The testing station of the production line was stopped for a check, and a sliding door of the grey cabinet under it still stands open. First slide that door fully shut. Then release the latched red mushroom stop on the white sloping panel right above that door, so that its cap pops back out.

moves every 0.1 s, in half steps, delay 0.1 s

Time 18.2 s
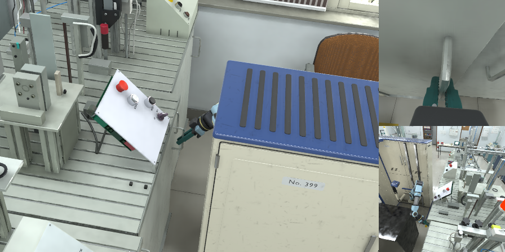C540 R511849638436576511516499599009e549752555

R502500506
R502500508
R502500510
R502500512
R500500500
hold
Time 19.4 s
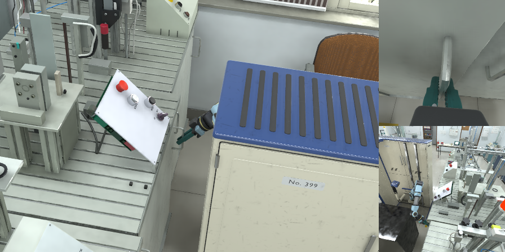C540 R511849638436576511516499599015e549752555

hold
hold
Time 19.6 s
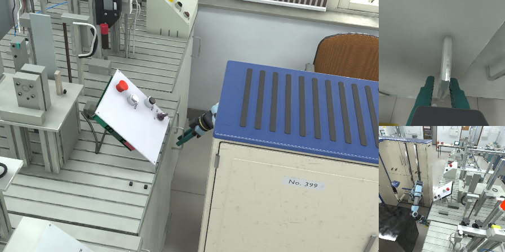C540 R511849638436576511516499599030e549752555

hold
hold
R506494500
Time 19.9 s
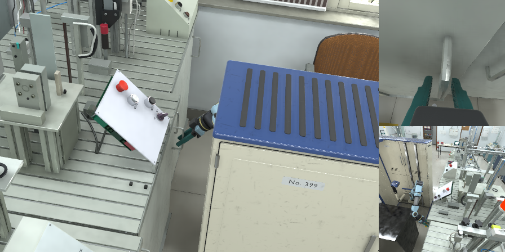C540 R511849638436576511516499599030e549752555

R514484498
R524472494500500500503
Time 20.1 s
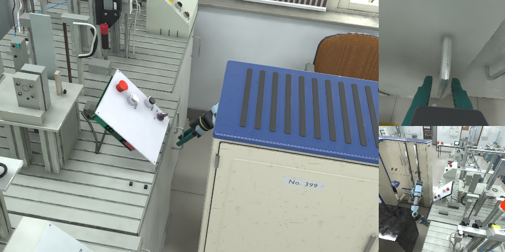C540 R512848638436576511516499599030e550751555

R532466492
R536462494500502500505
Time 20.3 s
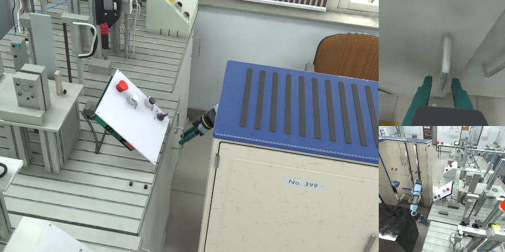C540 R515844637436576511516499599033e553749553

R536460494
R532464494
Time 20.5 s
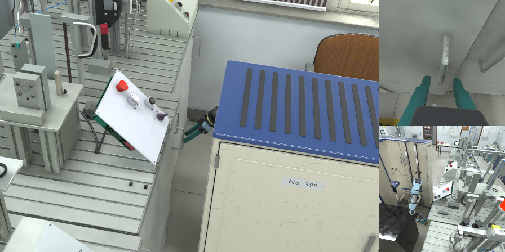C540 R519840636436576512517499599035e556746551

R528470494
R520480496
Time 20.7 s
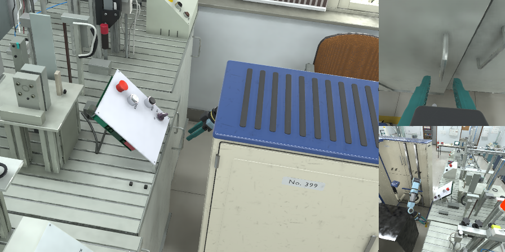C540 R522837636436576512517499599035e559745549

R508490498
hold
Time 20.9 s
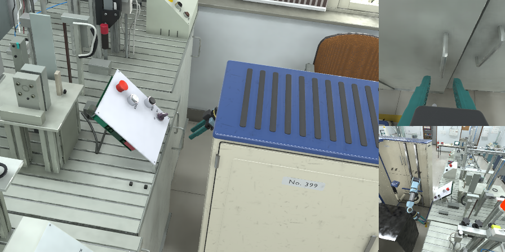C540 R524836635436576511517499599035e559744549

hold
R500484496
R502470494500500500503
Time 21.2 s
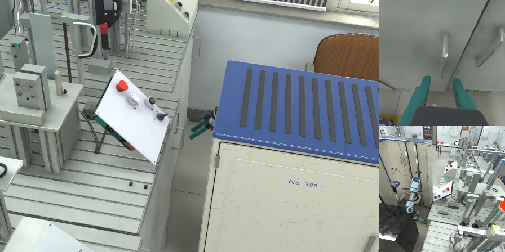C540 R523835635436576511517499599035e560744548

R502460492e510490480
R502456488e512488476
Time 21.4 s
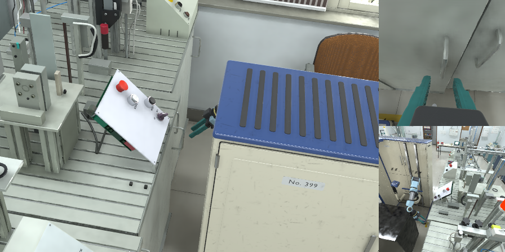C540 R524831635436576511517499599038e561743546

R502450486
R504444486
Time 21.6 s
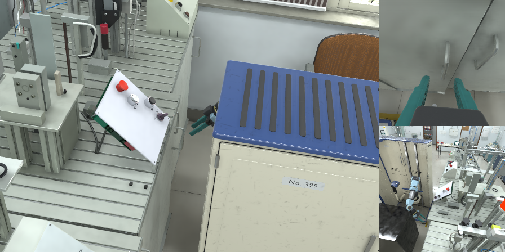C540 R524826633436576511517499599038e563741543

R502438484
R502436482500500502503
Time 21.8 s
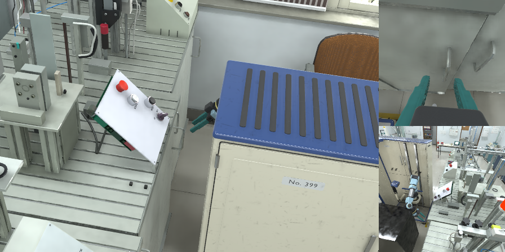C540 R524820632436576512517499599038e567739539

R500432482
R500428480500498502505
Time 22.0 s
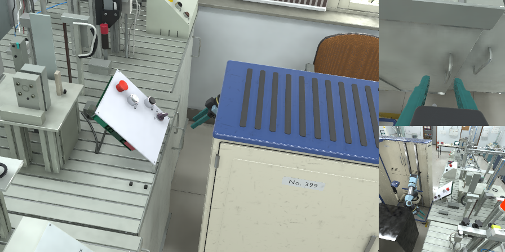C540 R524813630436576512517499599041e571737536

R498426476
R494424474
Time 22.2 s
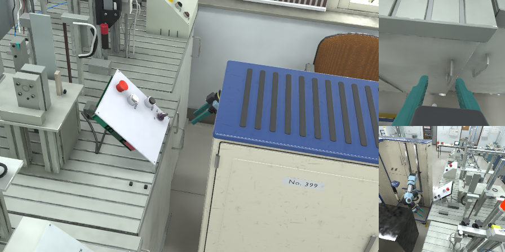C540 R524805627435575511516499599043e575736532

R492420474
R488418472500500502503
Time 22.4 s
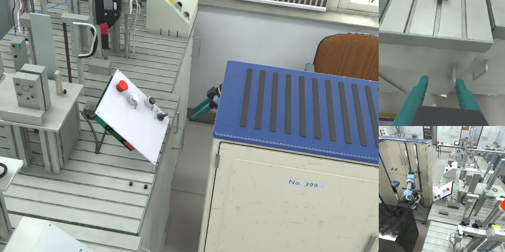C540 R523796624435576511516499599043e580735529

R484418468
R480418466
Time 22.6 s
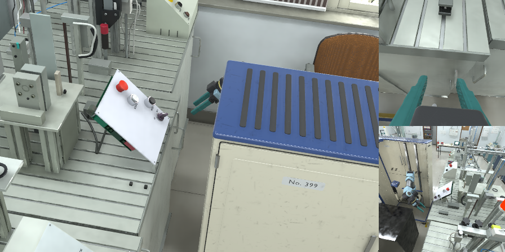C540 R522787621435575511516499599046e584734526

R476420466500500502500
R472420464500500502503
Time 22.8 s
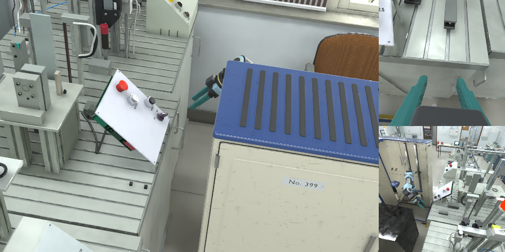C540 R519778617435575512516499599046e587733524

R468424462500500502500
R464428462
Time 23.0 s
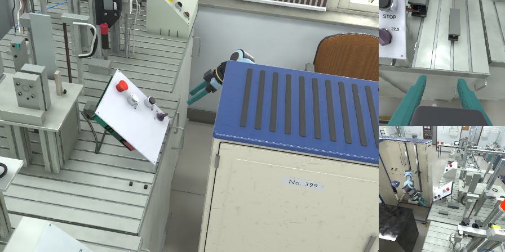C540 R516769613434575512517499599049e589733522

R458434462
R454438462500500502504
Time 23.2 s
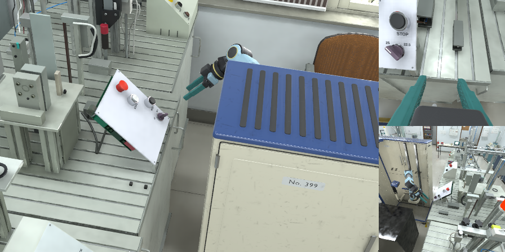C540 R512762609434574512517499599049e589733522

R450440461
R450444463
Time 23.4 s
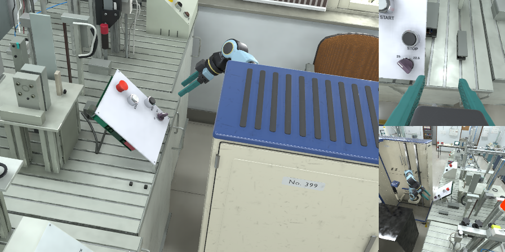C540 R506755605434574512517499599053e588733522

R446452465500500502500
R444456465500498504503
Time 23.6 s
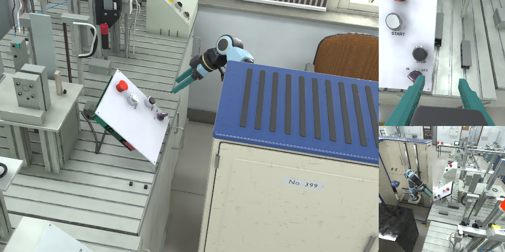C540 R501749601434574512517499599053e586733522

R446458467
R446460467500500502500
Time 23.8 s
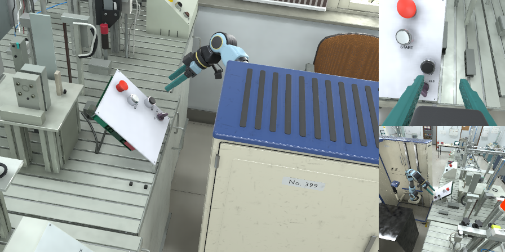C540 R494744597433573512516499599056e583733523

R446466469
R450468471
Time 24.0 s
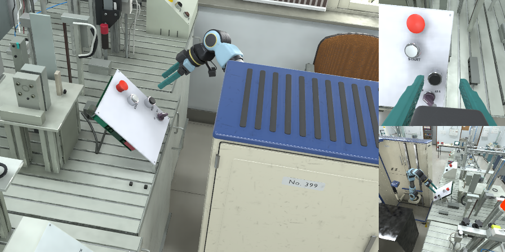C540 R488740593433573512517499599056e580734523

R450470473500500502500
R454472476500500502503
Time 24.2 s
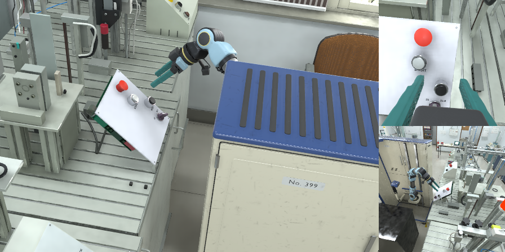C540 R482737590433573512517499599056e575735524

R458474478e458508502
R462478480
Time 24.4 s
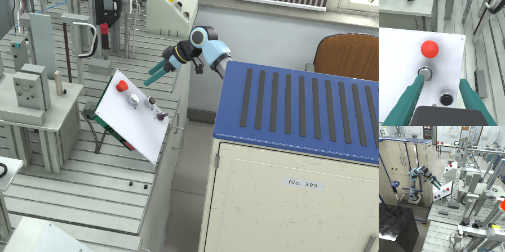C540 R477734588432573512517499599059e571735525

R466480480
R474484486500500502500
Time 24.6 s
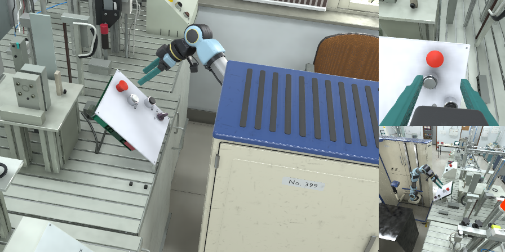C540 R473732585432573512517499599059e567736525

R484490492
hold
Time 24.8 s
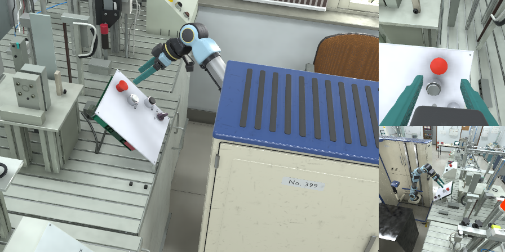C540 R471730584432572512517499599059e565737526

hold
hold
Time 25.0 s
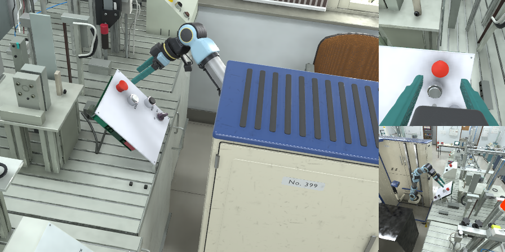C540 R470730584432572512517499599059e565737526

hold
hold
R502498500
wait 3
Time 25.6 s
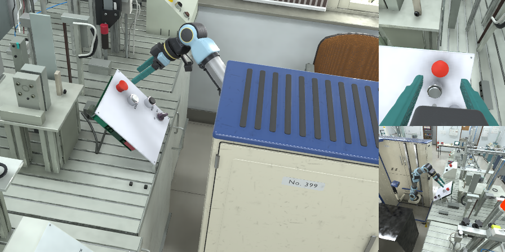C540 R470730584432572512517499599059e565737526

R496502500
R492508502
R488512502
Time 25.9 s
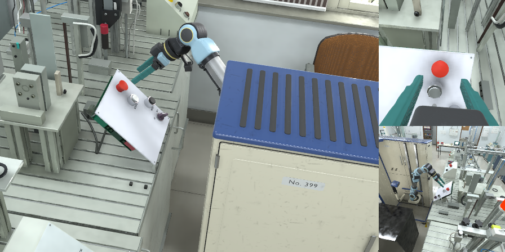C540 R470731584432572512517499599059e565737526

R486514502500500500497
R482518502
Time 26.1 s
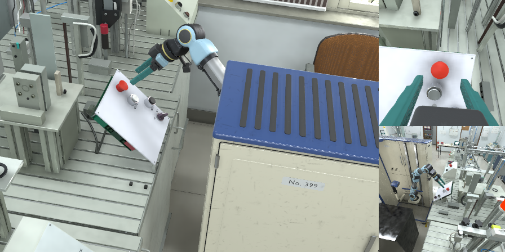C540 R468732584432572512517499599059e564737526

R480520504
R480520504
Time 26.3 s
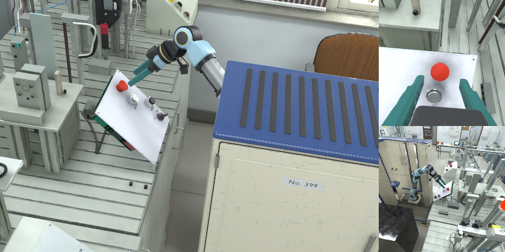C540 R466734585432572512517499599056e563737525

R480520504500500500497
R480520502
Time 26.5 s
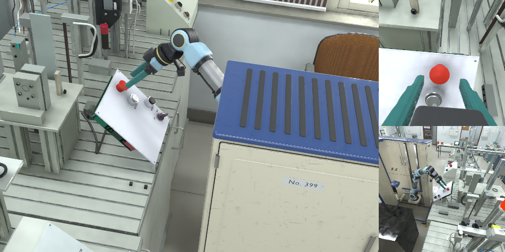C540 R464737585432572512517499599053e562738525

R480520502
R482518502
